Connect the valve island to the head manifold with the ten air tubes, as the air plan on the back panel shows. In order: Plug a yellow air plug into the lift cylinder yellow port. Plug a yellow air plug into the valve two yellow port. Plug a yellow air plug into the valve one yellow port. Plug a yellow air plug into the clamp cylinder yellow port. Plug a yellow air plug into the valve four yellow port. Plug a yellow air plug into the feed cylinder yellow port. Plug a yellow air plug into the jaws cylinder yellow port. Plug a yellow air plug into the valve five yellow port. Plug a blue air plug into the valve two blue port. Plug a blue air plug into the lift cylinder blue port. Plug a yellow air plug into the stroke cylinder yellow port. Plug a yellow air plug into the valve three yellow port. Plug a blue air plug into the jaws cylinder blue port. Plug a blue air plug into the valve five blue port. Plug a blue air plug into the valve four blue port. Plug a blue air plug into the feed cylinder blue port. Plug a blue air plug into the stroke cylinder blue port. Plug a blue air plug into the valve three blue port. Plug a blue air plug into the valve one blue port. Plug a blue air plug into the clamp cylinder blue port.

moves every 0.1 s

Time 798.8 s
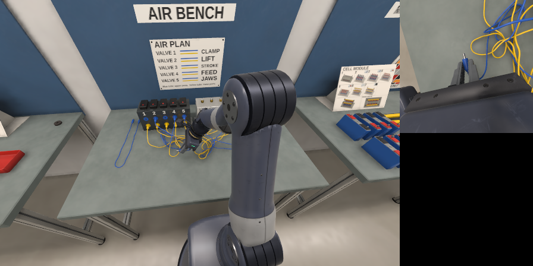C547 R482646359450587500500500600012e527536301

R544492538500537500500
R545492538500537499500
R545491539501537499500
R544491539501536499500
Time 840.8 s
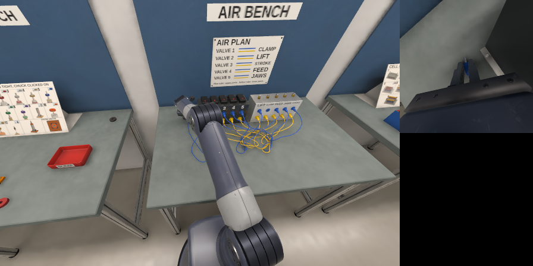C547 R484663440511586550598500479013e507579339

hold
hold
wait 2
R501499499500500500513
hold
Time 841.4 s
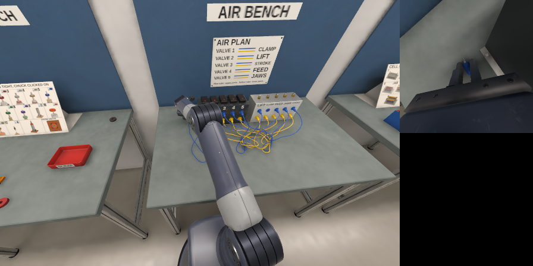C547 R485663440511586550598500479022e507579339

hold
hold
R500495499
R501489499
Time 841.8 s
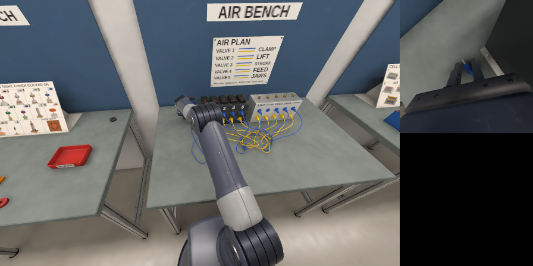C547 R484662440511586550598500479025e507578339

R501481499
R501477499
R500477500
R501483500
